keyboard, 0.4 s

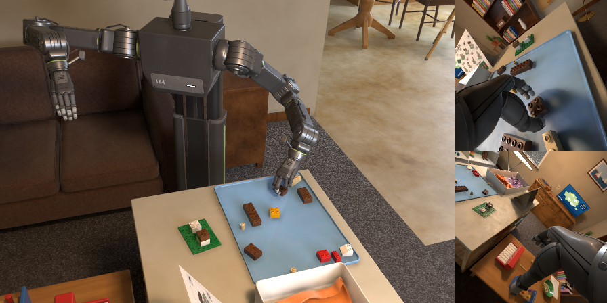R -472 694 1228, 0 100 0, 37 0 -93, 81, tips 13 -10 103, 18 89 104, 3 90 105, -11 90 102, -24 88 86. L 206 1023 1263, 0 100 0, 65 0 76, 47, tips 13 -10 104, 20 -69 105, 5 -69 105, -8 -33 55, -18 -33 50. Base. Camera 1054, 1 57 82, 100 -1 0

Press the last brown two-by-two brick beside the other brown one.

L> d1 f5 x1
